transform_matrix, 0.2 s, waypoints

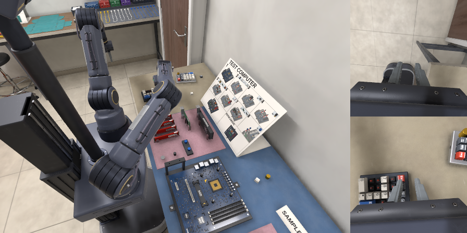R 389 386 49, 0 44 -90, 100 -1 0, 28. L 101 680 133, 0 0 -100, 100 -1 0, 29. Base. Camera 189 -512 770, 20 64 -74, 95 -32 -2
right matrix: 0.010 1.000 0.003 0.389 0.896 -0.011 0.444 0.386 0.444 -0.002 -0.896 0.049; gripper: 0.028
left matrix: 0.010 1.000 0.003 0.101 1.000 -0.010 -0.001 0.680 -0.001 0.003 -1.000 0.133; gripper: 0.029
base: 0.000 0.000 0.000

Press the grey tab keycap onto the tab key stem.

right matrix: 0.010 1.000 0.005 0.389 0.897 -0.011 0.442 0.386 0.442 0.000 -0.897 0.046
